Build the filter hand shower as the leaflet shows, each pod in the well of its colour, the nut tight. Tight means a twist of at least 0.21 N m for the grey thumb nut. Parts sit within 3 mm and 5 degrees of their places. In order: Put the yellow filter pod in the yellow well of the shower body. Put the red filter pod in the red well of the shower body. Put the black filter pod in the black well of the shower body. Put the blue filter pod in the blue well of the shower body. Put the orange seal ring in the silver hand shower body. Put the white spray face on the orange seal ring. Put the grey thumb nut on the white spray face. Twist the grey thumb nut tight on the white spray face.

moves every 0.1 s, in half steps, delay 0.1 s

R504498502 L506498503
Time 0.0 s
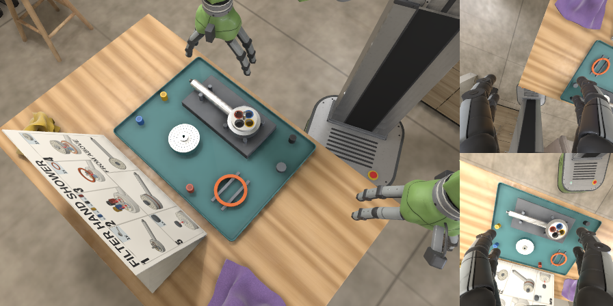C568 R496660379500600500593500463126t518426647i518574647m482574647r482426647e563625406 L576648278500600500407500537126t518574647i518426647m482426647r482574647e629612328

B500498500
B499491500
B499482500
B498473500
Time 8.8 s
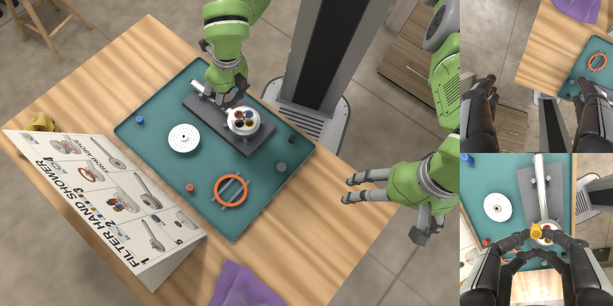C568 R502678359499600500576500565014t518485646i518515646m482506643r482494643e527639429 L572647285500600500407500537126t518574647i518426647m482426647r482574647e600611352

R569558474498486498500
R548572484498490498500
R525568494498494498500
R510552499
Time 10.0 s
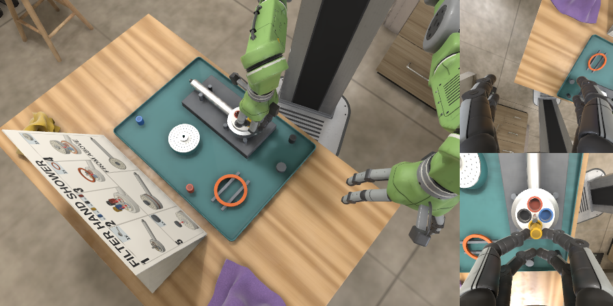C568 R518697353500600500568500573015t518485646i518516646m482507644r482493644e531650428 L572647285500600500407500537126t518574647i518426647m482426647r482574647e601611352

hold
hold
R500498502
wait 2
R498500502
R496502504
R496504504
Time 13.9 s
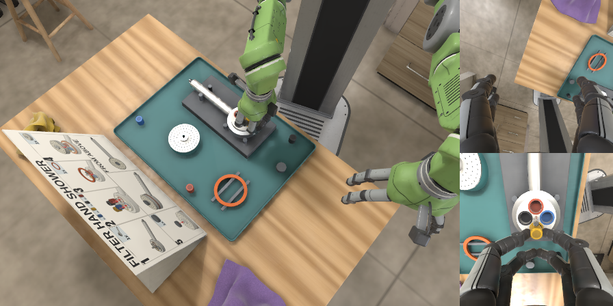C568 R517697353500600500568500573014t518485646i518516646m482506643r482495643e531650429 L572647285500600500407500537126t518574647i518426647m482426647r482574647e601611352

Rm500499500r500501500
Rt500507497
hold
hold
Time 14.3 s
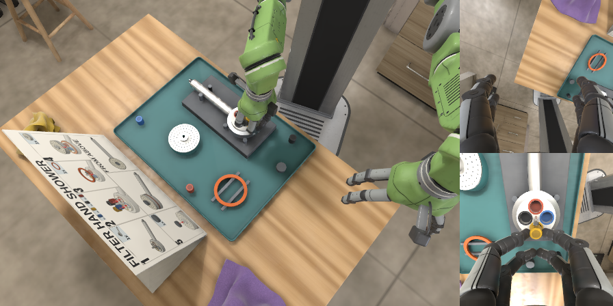C568 R517697353500600500568500573015t518484647i518516646m482507644r482493644e531650429 L572647285500600500407500537126t518574647i518426647m482426647r482574647e601611352

R500478502
R496454502
R487428509500504500500
R472416517502508500500t500509497i500487496m500496498r500504498
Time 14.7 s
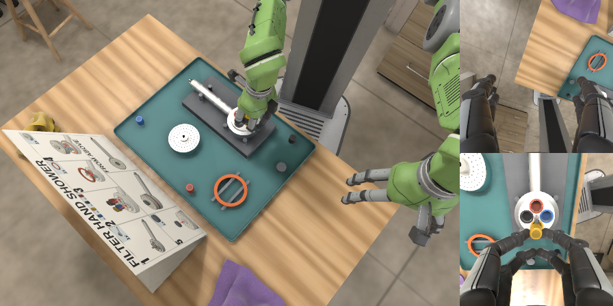C568 R517692353500600500568501573015t518484646i518516646m482507644r482493644e531648428 L572647285500600500407500537126t518574647i518426647m482426647r482574647e601611352

R447422527502512500500t500511496i500485494m500494497r500506497
R422444537500514500500t500513495i500483493m500492496r500508496
R403472545500516500500t500514494i500480491m500490495r500510495
R395496548502518500500t500515493i499478490m500488494r500512494
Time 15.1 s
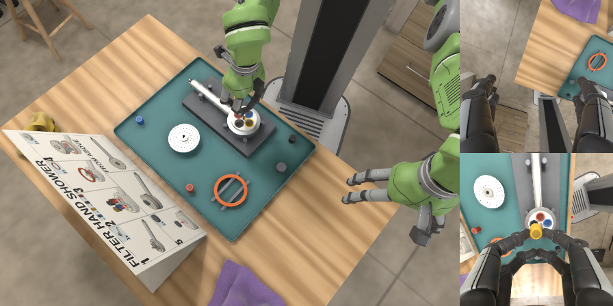C568 R509678357500600500573500569015t518485646i518515646m482506643r482494643e528639429 L572647285500600500407500537126t518574647i518426647m482426647r482574647e601611352

R395520550502518500500t500516493i499477490m500487494
R397534551502516500500r500512494
R397544547502516502500
R400550541500518502500
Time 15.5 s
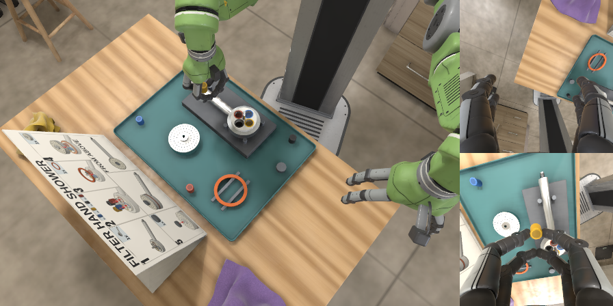C568 R484680368501600500581499558014t518485646i518515646m482505643r482494643e523640431 L572647285500600500407500537126t518574647i518426647m482426647r482574647e601611352

R404562537500518502500
R412574538500518502500
R420582537500516502500
R433580534500514502500
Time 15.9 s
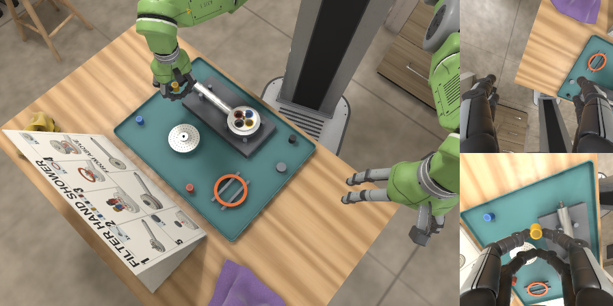C568 R464693376501600500588499547014t518485646i518515646m482505643r482494643e516646431 L572647285500600500407500537126t518574647i518426647m482426647r482574647e601611352

R453572526
R474562520500504504500
R491542509
R500526504
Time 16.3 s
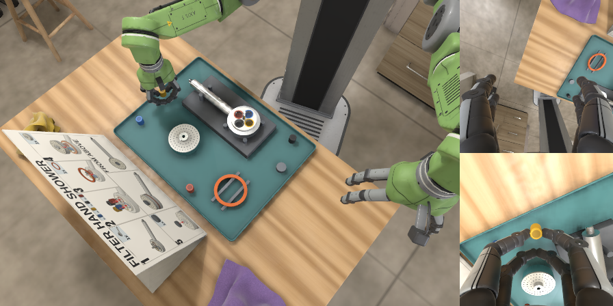C568 R453709382501600501591499541014t518485646i518515646m482505643r482494643e512652431 L572647285500600500407500537126t518574647i518426647m482426647r482574647e601611352

R504512500t501513494i499481491m500491495r500509495
R502504500t501509497i499488496m500498499r500502499
R502502502t500507498i499490497m500500499r500501500
Ri499490497r500501500
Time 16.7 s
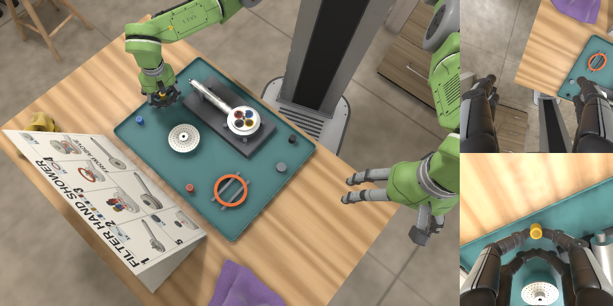C568 R453712382500600500591500541014t519485646i518515646m482506643r482494643e512653431 L572647285500600500407500537126t518574647i518426647m482426647r482574647e601611352

Ri499489496m500499499
Rt500508497i499489496
hold
hold
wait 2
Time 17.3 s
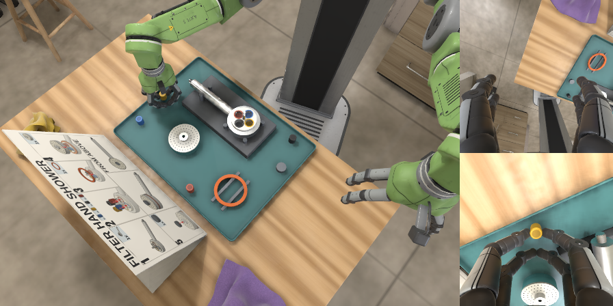C568 R453713382500600500591500541015t518485647i518516647m482507643r482493644e513653431 L572647285500600500407500537126t518574647i518426647m482426647r482574647e601611352

R502500502
R502502502
R502502502
R500502500
R500502500
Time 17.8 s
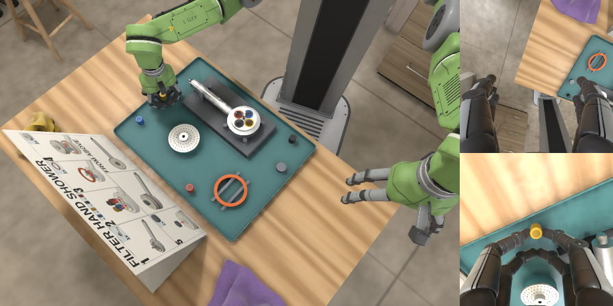C568 R453713382500600500591500541015t518485647i518516647m482507643r482493644e513654431 L572647285500600500407500537126t518574647i518426647m482426647r482574647e601611352

R502504502
Ri499488496m500497500r500503499
R502498500t500510496i499486495m500495498r500505498
Rt500511495i499485494m500494497r500506497
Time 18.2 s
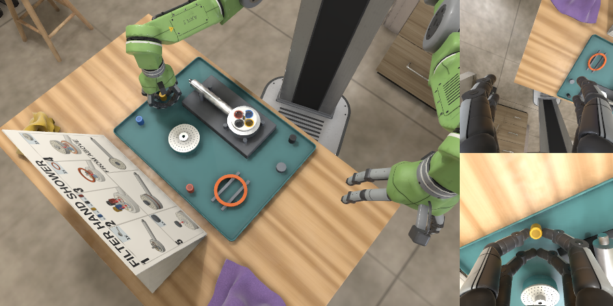C568 R452713382500600500591500541015t518484647i518515646m482507644r482494644e512654431 L572647285500600500407500537126t518574647i518426647m482426647r482574647e601611352

Ri499485494
Ri499485494
Ri499485494
hold
